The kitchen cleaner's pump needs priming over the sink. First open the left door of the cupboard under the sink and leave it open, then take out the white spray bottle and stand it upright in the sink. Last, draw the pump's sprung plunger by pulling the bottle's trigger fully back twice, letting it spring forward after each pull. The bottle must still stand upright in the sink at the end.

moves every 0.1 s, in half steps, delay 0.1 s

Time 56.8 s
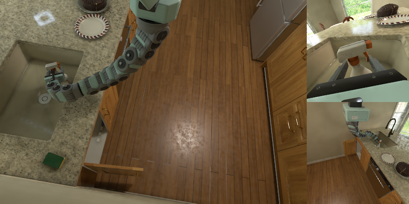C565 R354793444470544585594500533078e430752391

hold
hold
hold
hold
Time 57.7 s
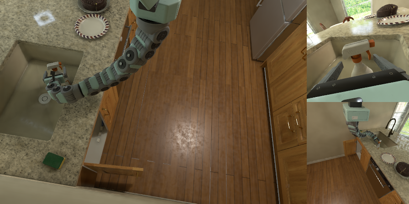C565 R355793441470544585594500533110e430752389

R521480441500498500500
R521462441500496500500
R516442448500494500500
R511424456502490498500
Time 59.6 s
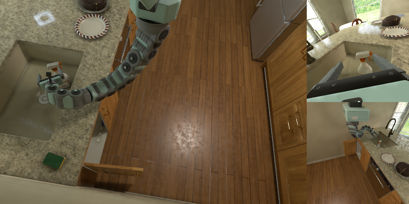C565 R361764419459544580589500546110e440747378

done
